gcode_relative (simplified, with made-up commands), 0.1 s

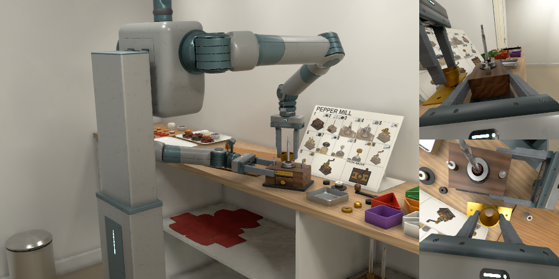R 596 -37 88, -1 0 -100, -41 91 0, 57. L 492 -78 59, 40 -91 -9, -92 -40 0, 100. Base. Camera -842 -1400 607, 59 78 -22, 79 -61 -3

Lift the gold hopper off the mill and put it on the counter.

T1 G91 G1 X0.0 Y-0.3 Z-5.8 A0.0 B0.0 C0.0 S42.0
T2 G91 G1 X0.0 Y0.0 Z0.0 A0.0 B0.0 C0.0 S89.9
